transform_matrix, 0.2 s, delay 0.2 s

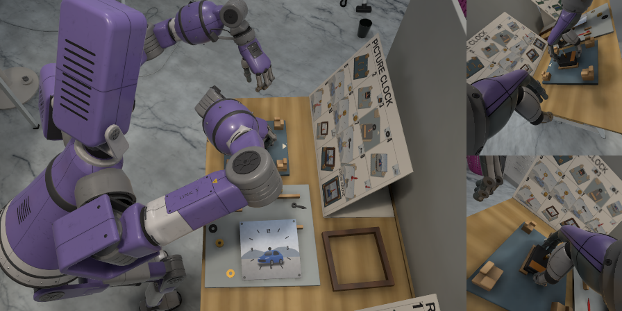R 493 35 40, 1 -2 -100, 94 -35 1, 57, tips 15 12 124, 24 84 126, 6 84 126, -10 43 56. L 568 211 77, 0 0 -100, -32 95 0, 30, tips 15 -24 124, 21 -69 126, 4 -69 125, -12 -70 122. Base. Camera 241 -540 1043, 15 48 -86, 93 -36 -4
right matrix: 0.351 0.936 0.006 0.493 0.936 -0.351 -0.020 0.035 -0.017 0.013 -1.000 0.040; gripper: 0.057; thumb: 0.015 0.012 0.124; index: 0.024 0.084 0.126; middle: 0.006 0.084 0.126; ring: -0.010 0.043 0.056
left matrix: -0.947 -0.322 0.000 0.568 -0.322 0.947 -0.003 0.211 0.001 -0.003 -1.000 0.077; gripper: 0.030; thumb: 0.015 -0.024 0.124; index: 0.021 -0.069 0.126; middle: 0.004 -0.069 0.125; ring: -0.012 -0.070 0.122
base: 0.000 0.000 0.000

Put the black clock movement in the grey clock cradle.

right matrix: 0.351 0.936 0.016 0.493 0.936 -0.351 -0.020 0.036 -0.013 0.022 -1.000 0.035; gripper: 0.042; thumb: 0.016 0.029 0.122; index: 0.023 0.075 0.125; middle: 0.006 0.074 0.124
